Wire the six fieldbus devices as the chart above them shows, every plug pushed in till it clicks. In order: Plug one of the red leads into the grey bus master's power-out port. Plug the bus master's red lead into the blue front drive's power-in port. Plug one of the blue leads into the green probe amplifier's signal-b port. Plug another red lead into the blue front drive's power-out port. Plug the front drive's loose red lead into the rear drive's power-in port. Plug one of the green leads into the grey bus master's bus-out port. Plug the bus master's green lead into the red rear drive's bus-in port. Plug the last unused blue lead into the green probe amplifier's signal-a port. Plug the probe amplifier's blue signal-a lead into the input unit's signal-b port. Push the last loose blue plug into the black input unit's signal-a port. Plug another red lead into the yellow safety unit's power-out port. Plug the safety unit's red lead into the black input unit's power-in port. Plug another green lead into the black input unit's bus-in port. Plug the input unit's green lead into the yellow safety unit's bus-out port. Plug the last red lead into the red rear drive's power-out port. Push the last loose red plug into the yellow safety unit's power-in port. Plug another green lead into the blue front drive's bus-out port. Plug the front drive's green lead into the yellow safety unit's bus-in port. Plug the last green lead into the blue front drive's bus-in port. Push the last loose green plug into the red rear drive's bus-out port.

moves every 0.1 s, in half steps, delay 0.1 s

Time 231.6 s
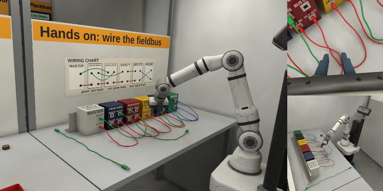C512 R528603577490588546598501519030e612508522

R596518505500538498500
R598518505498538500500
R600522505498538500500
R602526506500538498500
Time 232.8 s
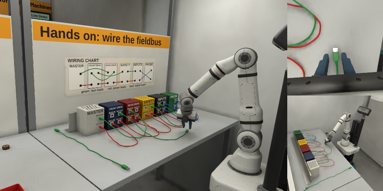C512 R576621580520588543591500458030e623505521

hold
hold
hold
R500504498
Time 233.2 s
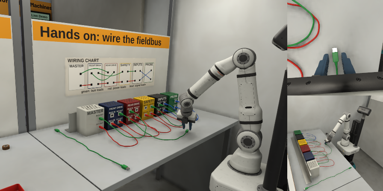C512 R576621580520588543591500458030e623505521

R500508498500498500500
R498510498
R500512500500498502500
R500512500
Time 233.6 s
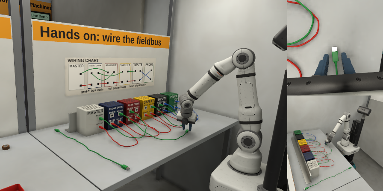C512 R576624579519588543591500459030e622506522

R500510500500498500500
R498508500
R500506500
R500506500
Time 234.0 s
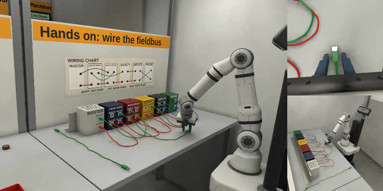C512 R576626579519588543591500460030e621506523

R500506500
R500500500
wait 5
R500500500500500500470
hold
hold
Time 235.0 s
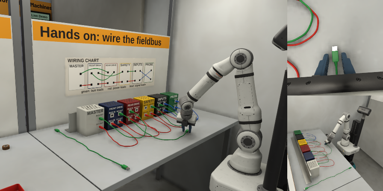C512 R576626579519588543591500460029e620506523

hold
R500500500
hold
hold
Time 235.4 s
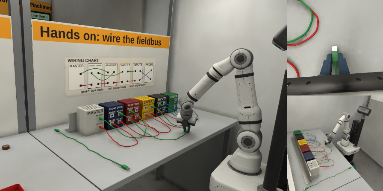C512 R576626579519588543591500460014e620506523

hold
R498480502500498500500
R494458504500494500500
R483442511500484500500
R469438518500474500500
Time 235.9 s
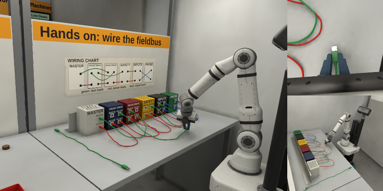C512 R574618580516588544594500465014e625505520

R456442525500468500500
R448452528500466500500
R446462530500464500500
R446470530500464500500
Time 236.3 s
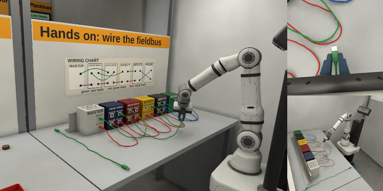C512 R563607586505589546600500490014e628505519

R446476528502464500500
R446480528502464500500
R446482530500464500500
R448484530500464502500
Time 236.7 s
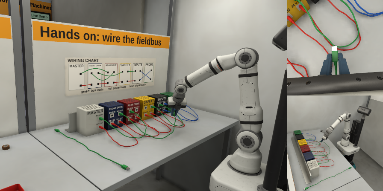C512 R552603592492588546598500518014e624505522

R447486532500466502500
R447488532500466500500
R443492534500464500500
R443494536502464500500
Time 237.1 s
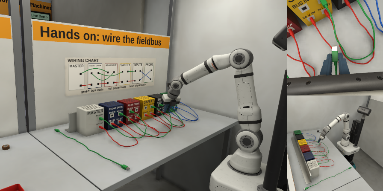C512 R539600600480589542590500543014e619507527

R443500540502464500500
R443508544500464502500
R444516548500466502500
R448518546502470500500
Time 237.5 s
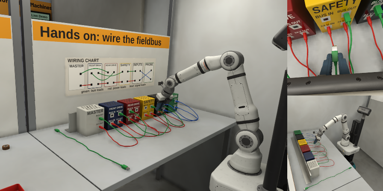C512 R527602609469588535576501565014e611511536

R455516541500480500500
R463510535500488500500
R472504526
R481500519
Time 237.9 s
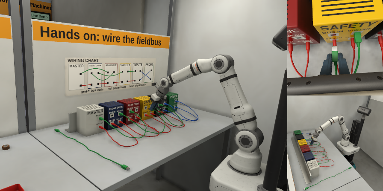C512 R518605617466589532568500573014e604516543

R489500509
R498500504500498500500
R500500500
hold
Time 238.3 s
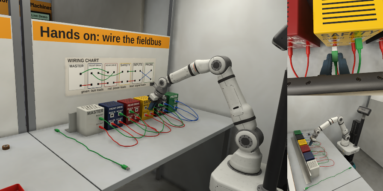C512 R517605618466588532568500574014e602517544

hold
R496500504
R489500509
R485500513
R485498515
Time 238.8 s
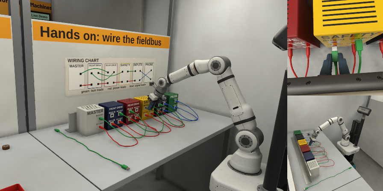C512 R515605619466589531568500574014e601518546

R485498513
R485500515
R485500515502500502500
R489500511
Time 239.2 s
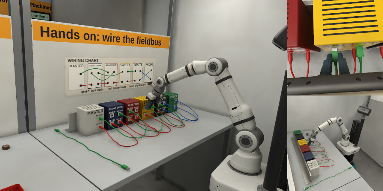C512 R513604622466589531568500574014e599520548

R489500511
R489500509
R491500507
R489500509
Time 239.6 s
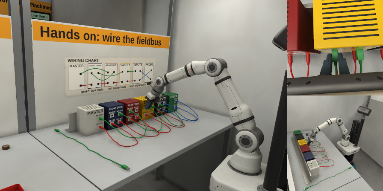C512 R512604623466589531568500573014e598520548

R487500511
R487500513
R485500513
hold
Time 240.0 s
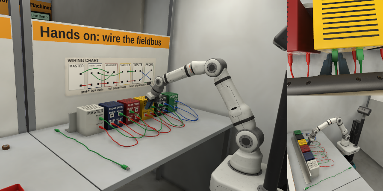C512 R512604623467589531568500573014e598521548

hold
R498502502502500502500
R498502502504500504516
hold
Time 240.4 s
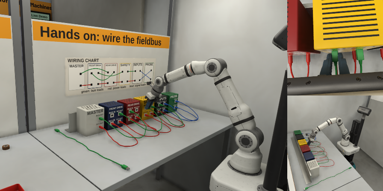C512 R512604623466589531568500573015e598520548

hold
R500500500
R502496496
R509480491
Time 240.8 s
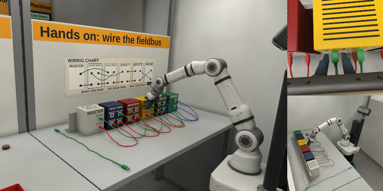C512 R512604623465588532568500573030e598520548

R518466479500498500500
R519458457500490500500
R513462435500478500500
R502476422500470500500
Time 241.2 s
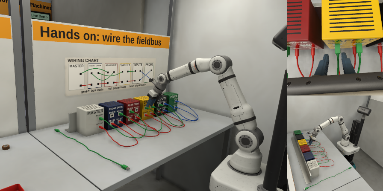C512 R515597614463588529562500579030e605515541

R494490417500464500500
R488500419500462498500
R488504423498462498500
R487506427498462500500
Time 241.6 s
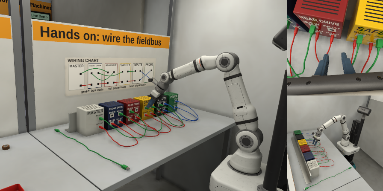C512 R513596596457588518538500593030e609511535

R487506433500462500500
R487508435500462500500
R489508435498464500500
R489506437498464500500
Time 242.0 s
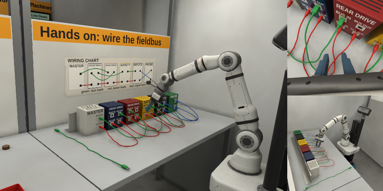C512 R511598581453588505510500599030e610510532

R488506439500462500500
R488508441500462500500
R488506441500462500500
R490506441498462500500
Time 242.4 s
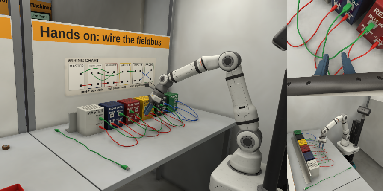C512 R508599568454588492481499598030e609510530

R490506443498464500500
R490506445500464500500
R490506445500462500500
R488506445500462500500
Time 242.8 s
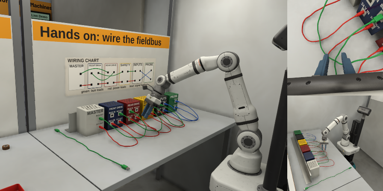C512 R506600556458588479454500589030e606511529

R488506445500462500500
R490506445500462500500
R490506445498464500500
R490506445498464500500
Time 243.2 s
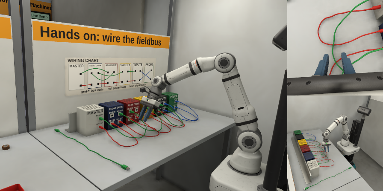C512 R504602544466588468431500573030e602513529

R490506447500462500500
R490506447500462500500
R490506447500464500500
R490506445500464500500
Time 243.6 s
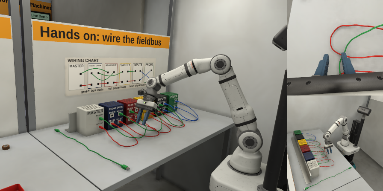C512 R501603532476588460414500550030e596515527

R490504445500462500500
R490506445498462500500
R490506445498464500500
R488506443500464500500
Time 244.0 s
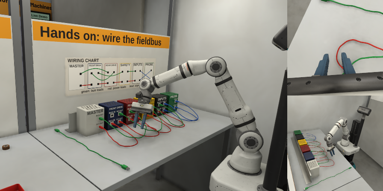C512 R499605520489588454403500524030e589518525

R488506443500462500500
R488506443500462500500
R490506443500464500500
R490506441500464500500
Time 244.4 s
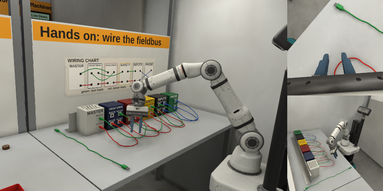C512 R497606507502588453400500495030e582523521

R488508439498462500500
R487508437498462500500
R487508437500464500500
R489508435500464500500
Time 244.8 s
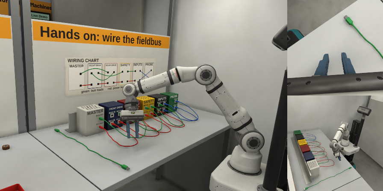C512 R494608494516588456405500467030e574529515

R489510433500464500500
R487512431500464500500
R487514429500462500500
R485520427500464500500
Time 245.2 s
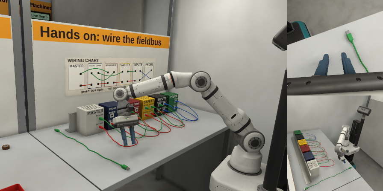C512 R491610478528588462419500442030e565537507

R485526427498466500500
R489530437498470500500
R492534449500476500500
R494534467500484502500
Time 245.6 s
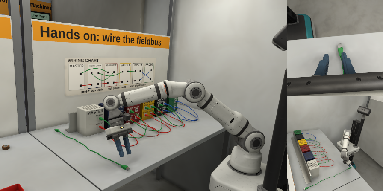C512 R489617465536588469434500425030e558548498

R497532482500490502500
R498518494
hold
hold
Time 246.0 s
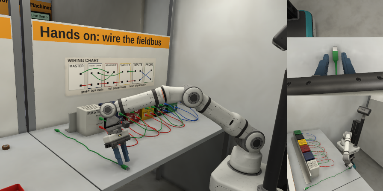C512 R488621462536588471438500422030e556550496

hold
R500500500
R502502498
R504506498
R502508498500502500500
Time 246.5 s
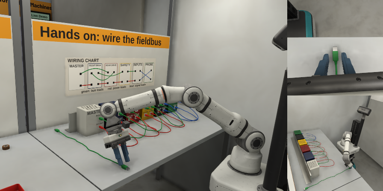C512 R489622462536588471437500422030e557550496

R502508498500504500500
R502510500500504500500
R502510500
R500508500500502500500
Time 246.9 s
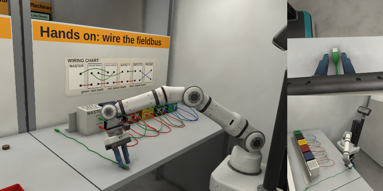C512 R489624462536588470436500423030e557550497

R500508500
R500508500
R500508500
R500506500
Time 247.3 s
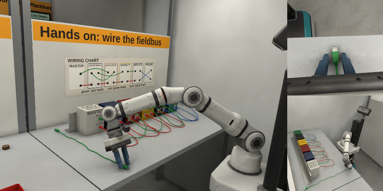C512 R489626462535588470435500424030e556550497

R500506500
R500500500
hold
hold
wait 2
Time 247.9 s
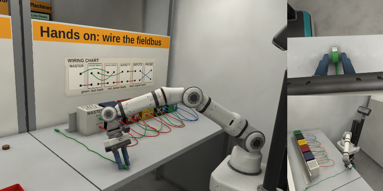C512 R489626462535588470435500424030e556550497

hold
R500500500500500500470
hold
hold
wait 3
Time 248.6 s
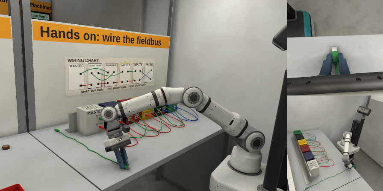C512 R489626462535588470435500424014e556550497

hold
hold
R504478496500502500500
R509456491500506500500
R520438479500512500500
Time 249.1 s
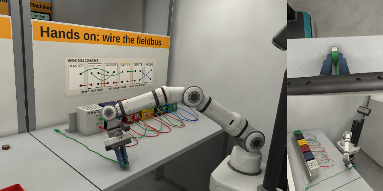C512 R490621461535588469434500425014e558548496

R529434466498518500500
R542430453498522500500
R552432442500526500500
R557440436500528500500
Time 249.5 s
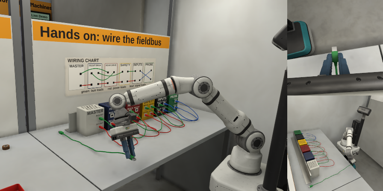C512 R498607451529588463422500437014e569535495

R559446432500530498500
R561450432500532498500
R561452430500532500500
R561454428500534500500
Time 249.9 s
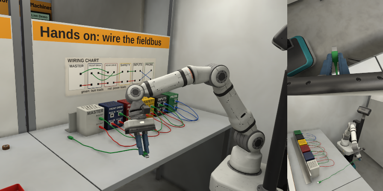C512 R512596436520588458409500458014e585522492

R561456428498536500500
R563456430498536500500
R561456432500536500500
R559458432500536500500
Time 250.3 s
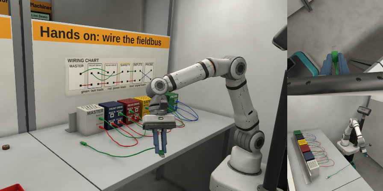C512 R525586421507588454401500484014e601514491

R559458436500536500500
R562452452500536500500
R556452476498538500500
R528468522498538500500
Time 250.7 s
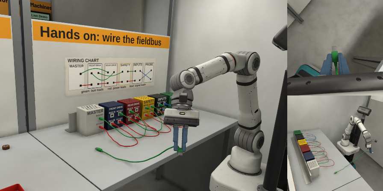C512 R538577411494588453401500512014e615508493

R495490566500536498500
R474504584500536498500
R470510586500536500500
R468512582502536500500
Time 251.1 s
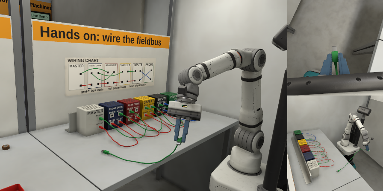C512 R535576427482588456408501539014e623506501

R466514582502538500500
R466514580502538500500
R468514582502536500500
R466514580500536500500
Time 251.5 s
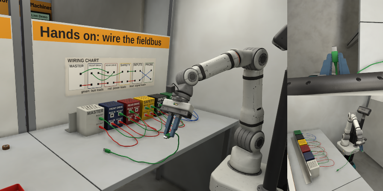C512 R528579444471588463423501563014e626505505

R466514580500538500500
R466514580502538500500
R466514580502538500500
R466514582502536500500
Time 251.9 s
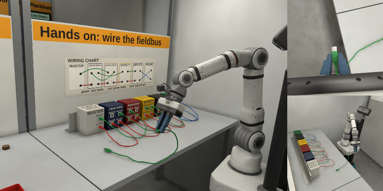C512 R520583462462588473444501583014e627505507

R466514582500536500500
R466514582500538500500
R466514584502538500500
R466514584502538500500
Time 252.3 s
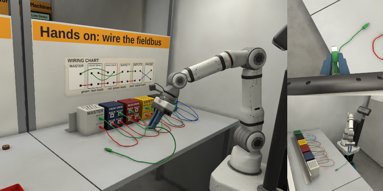C512 R512586480456589485469501595014e624505508

R464514584500538500500
R464516586500536500500
R463514588502536500500
R463514590502538500500
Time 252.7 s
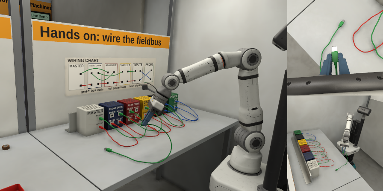C512 R504589499454589498496501600014e618506509

R463516590502538500500
R461516593502536502500
R459516595502536502500
R457518597500536500500
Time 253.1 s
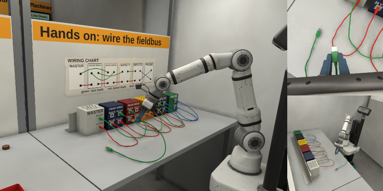C512 R496593519455588511524500597014e609508512

R455520597500536500500
R453522595502534500500
R453522593502532500500
R449524588500532500500
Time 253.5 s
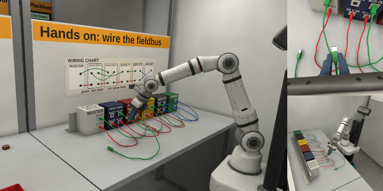C512 R485597540460589522548500587014e596514517

R448526584500528500500
R447526570502524500500
R448524556502520502500
R453520545502514502500
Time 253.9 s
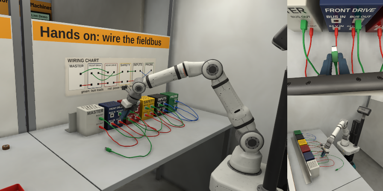C512 R474603556465589530564500577014e582523523

R459512539500510500500
R468504530500506500500
R476502522
R487500511
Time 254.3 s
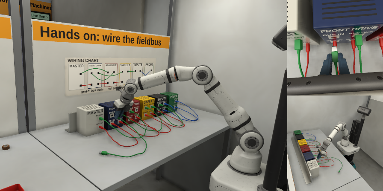C512 R466605563466589531568500573014e574530526

hold
R500498500
hold
hold
R496498504
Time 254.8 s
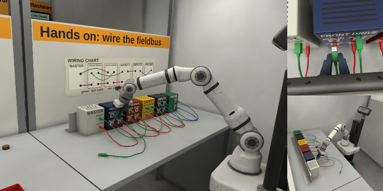C512 R466605564466589531568500573014e574530526

R489496509
R487498513
R487498513
R487498513
